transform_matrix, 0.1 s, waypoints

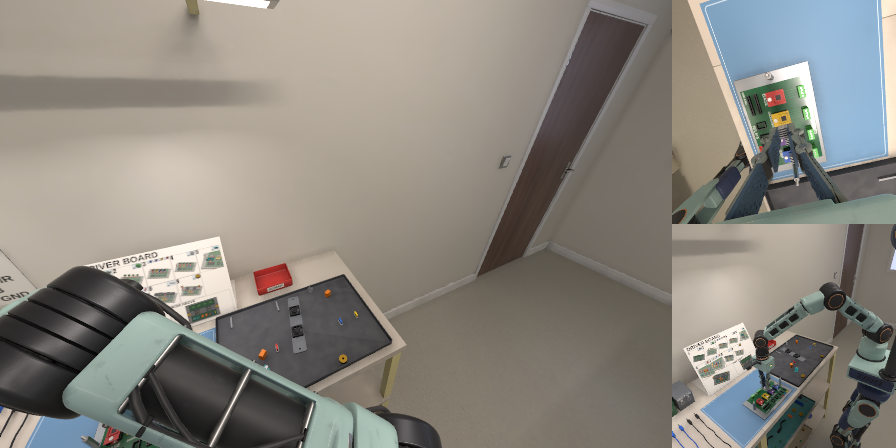R 428 433 99, -1 -1 -100, 100 0 -1, 15. Base. Camera 1 96 741, 78 -38 -51, -44 -90 0
matrix: -0.001 1.000 -0.007 0.428 1.000 0.001 -0.010 0.433 -0.010 -0.007 -1.000 0.099; gripper: 0.015
base: 0.000 0.000 0.000

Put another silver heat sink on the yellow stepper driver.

matrix: -0.009 1.000 -0.003 0.430 1.000 0.009 -0.002 0.440 -0.002 -0.003 -1.000 0.080; gripper: 0.000
